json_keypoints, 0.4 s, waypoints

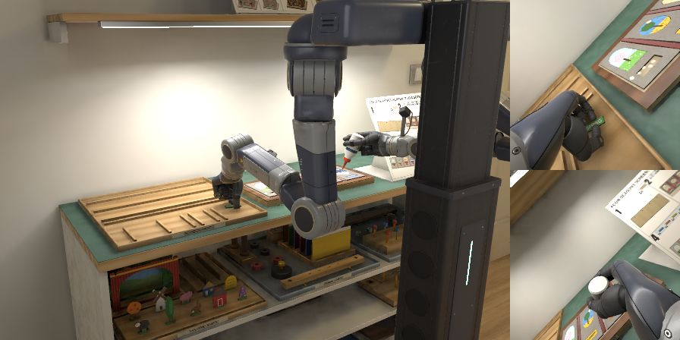R 379 -169 1001, 66 73 -16, 74 -67 0, 9, tips 15 34 124, 23 58 125, 6 59 125, -10 42 57, -22 42 52. L 444 205 842, -1 0 -100, -97 23 0, 2, tips 18 -34 106, 19 -57 107, 6 -44 65, -10 -41 58, -21 -40 53. Base. Camera -711 851 1337, 82 -51 -28, -53 -85 -1
{"right": {"points": [299.6, -256.9, 1020.1, 368.3, -159.3, 1001.1, 390.0, -178.9, 1001.1], "thumb": [14.6, 34.4, 123.8], "index": [23.2, 58.4, 124.9], "middle": [6.0, 59.0, 125.4], "ring": [-10.2, 42.5, 57.0], "little": [-22.0, 41.7, 51.8]}, "left": {"points": [444.2, 205.5, 961.5, 432.8, 207.8, 841.6, 454.3, 202.7, 841.5], "thumb": [17.7, -33.7, 106.3], "index": [18.7, -57.3, 107.2], "middle": [6.4, -44.4, 64.8], "ring": [-9.7, -41.3, 58.1], "little": [-21.3, -40.3, 52.9]}, "base": [0.0, 0.0, 0.000]}

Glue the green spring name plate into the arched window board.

{"right": {"points": [299.7, -256.9, 1020.3, 371.7, -162.2, 1001.2, 386.8, -176.0, 1001.2], "thumb": [14.7, 38.9, 122.7], "index": [22.7, 55.9, 124.2], "middle": [5.8, 57.3, 124.8], "ring": [-10.3, 42.5, 56.9], "little": [-21.6, 41.7, 51.7]}, "left": {"points": [444.0, 205.7, 969.9, 433.4, 207.8, 850.0, 452.9, 203.2, 849.8], "thumb": [18.3, -37.6, 104.3], "index": [19.3, -53.4, 105.6], "middle": [6.4, -44.9, 64.1], "ring": [-9.9, -41.2, 58.0], "little": [-21.1, -40.7, 52.6]}, "base": [-0.1, 0.0, 0.000]}
